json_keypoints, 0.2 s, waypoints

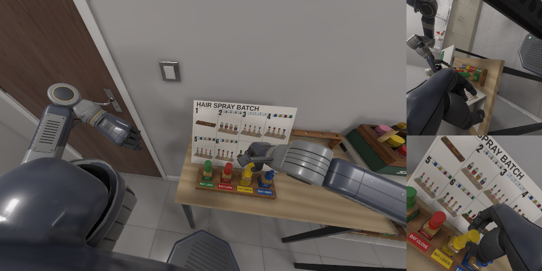R 401 -32 163, -1 1 -100, 92 39 0, 19, tips 15 31 124, 23 64 125, 5 64 124, -10 43 56, -22 42 51. L 301 391 186, 40 -20 -90, 33 94 -6, 19, tips 15 -24 124, 15 -71 126, 7 -44 74, -10 -41 66, -22 -39 60. Base. Camera 105 32 593, 62 26 -74, 39 -92 0
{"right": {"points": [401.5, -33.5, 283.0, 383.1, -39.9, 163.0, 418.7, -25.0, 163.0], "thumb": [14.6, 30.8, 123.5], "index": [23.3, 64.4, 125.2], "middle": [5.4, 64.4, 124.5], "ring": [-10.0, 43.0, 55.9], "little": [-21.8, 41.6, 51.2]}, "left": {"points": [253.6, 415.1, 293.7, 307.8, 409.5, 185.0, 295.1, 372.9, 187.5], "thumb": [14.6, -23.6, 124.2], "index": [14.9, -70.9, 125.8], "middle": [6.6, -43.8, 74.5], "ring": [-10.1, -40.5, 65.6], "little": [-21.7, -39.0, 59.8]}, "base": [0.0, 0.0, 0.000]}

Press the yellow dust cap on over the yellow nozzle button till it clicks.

{"right": {"points": [401.3, -32.1, 269.5, 389.9, -36.7, 149.6, 412.2, -27.4, 149.5], "thumb": [15.6, 50.0, 116.7], "index": [21.6, 52.9, 121.5], "middle": [5.4, 55.4, 121.1], "ring": [-10.2, 43.3, 55.7], "little": [-21.1, 40.7, 51.9]}, "left": {"points": [253.5, 414.7, 293.9, 307.7, 409.4, 185.2, 294.9, 372.4, 187.7], "thumb": [14.7, -23.5, 124.2], "index": [14.8, -70.6, 125.8], "middle": [6.5, -43.9, 74.7], "ring": [-10.1, -40.6, 65.0], "little": [-20.9, -38.9, 58.9]}, "base": [0.2, -0.1, 0.000]}
